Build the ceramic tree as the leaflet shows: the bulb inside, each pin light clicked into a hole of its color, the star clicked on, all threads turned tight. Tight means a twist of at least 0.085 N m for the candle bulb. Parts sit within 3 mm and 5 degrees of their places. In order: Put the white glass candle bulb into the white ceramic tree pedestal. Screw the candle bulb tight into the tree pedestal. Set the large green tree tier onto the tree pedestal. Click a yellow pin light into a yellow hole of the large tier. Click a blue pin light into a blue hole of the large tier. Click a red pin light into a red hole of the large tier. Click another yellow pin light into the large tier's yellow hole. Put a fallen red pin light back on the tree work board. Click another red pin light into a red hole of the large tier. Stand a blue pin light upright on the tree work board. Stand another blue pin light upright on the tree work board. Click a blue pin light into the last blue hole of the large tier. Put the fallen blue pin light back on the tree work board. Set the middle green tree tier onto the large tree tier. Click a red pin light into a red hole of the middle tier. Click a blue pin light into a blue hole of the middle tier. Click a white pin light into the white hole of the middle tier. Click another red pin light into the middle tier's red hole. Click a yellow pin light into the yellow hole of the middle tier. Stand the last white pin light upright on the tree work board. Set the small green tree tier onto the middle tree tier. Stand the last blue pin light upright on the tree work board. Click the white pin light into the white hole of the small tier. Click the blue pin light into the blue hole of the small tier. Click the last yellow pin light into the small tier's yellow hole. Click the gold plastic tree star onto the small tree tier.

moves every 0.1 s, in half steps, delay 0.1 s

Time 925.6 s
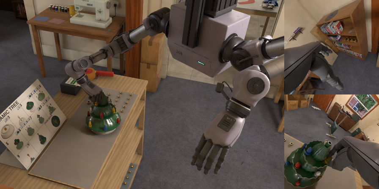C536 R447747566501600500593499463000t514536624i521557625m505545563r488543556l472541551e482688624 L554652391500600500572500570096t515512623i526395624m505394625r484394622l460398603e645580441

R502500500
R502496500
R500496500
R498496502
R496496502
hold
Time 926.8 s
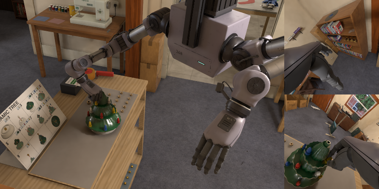C536 R447746567501600500592499461000t515536624i521558625m505545563r488543556l472541550e481686625 L554651391500600500572500570096t515512623i526395624m505394625r484394622l460398603e645580441

R500500502500504500500
R500502502
hold
hold
hold
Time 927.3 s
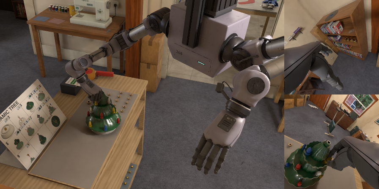C536 R446747567501600500591499458000t515536624i521558625m505545563r488543556l472541550e481685626 L554652391500600500572500570096t515512623i526395624m505394625r484394622l460398603e645580441

Rt502507498i499493498
Rt500499500i500499500
Ri500501500
Rt500499500
Ri500501500
Rt500499500i500501500
Rt500495500i500505500m500500501
Rt501491500i501507500m500499505r500498505l500499504
Rt501493500m500498507r500497506l501497505
Rt500497500i500503500m500498508r500498508l500499505
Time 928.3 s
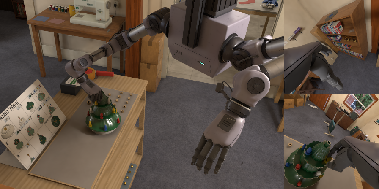C536 R446747567501600500591499458009t515530625i522563626m505544564r488542557l472540551e481685626 L554652391500600500572500570096t515512623i526395624m505394625r484394622l460398603e645580441

Rm500500506l500499504
Rm500501504r500500504l500499504
R496492502
R488478506m500500502
R473472517m500500501l500500501
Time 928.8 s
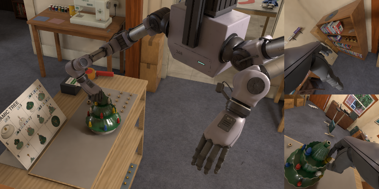C536 R446746567501600500591499458013t515527625i522566626m505544573r489540565l473537559e480683627 L555652391500600500572500570096t515512623i526395624m505394625r484394622l460398603e645580441

R457476532
R442488550
R429500565
R437510582
R450518598
